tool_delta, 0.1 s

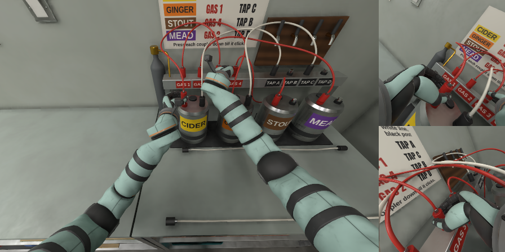R 120 251 592, -28 24 93, 96 -2 29, 15, tips 13 25 104, 17 53 105, 3 54 106. L -27 290 447, 66 12 74, 75 -1 -66, 18, tips 12 -25 104, 18 -55 105, 3 -55 105. Base. Head 0 32. Camera 535, -1 71 70, 100 1 0

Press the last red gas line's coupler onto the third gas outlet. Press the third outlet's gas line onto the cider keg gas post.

R494499501500500500485t504531485i500476489m501488495 L500499500500500500485t501488496i500507498m500503499 B500500500 E500500
